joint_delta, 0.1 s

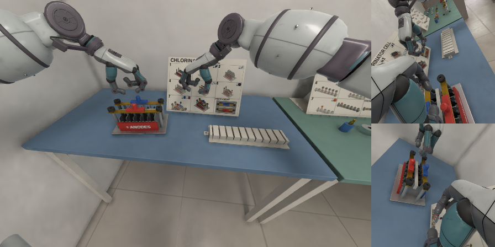R joints 132 17 -85 82 110 -64 -25, 753 184 173, 0 -1 -100, 3 100 -1, 20, tips 25 31 134, 26 87 135, 9 54 93. L joints 134 86 -82 113 114 -72 -27, 606 413 195, 0 0 -100, -58 82 0, 20, tips 24 -30 133, 25 -87 135, 9 -54 93. Torso joints 293. Camera 253 31 431, 71 28 -65, 37 -93 0

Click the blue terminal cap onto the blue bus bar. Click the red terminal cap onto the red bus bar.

R511500503500504495503501t499498500i499501501m500500500 L523499492498504491504501t500501500i500499500m500500500 T490
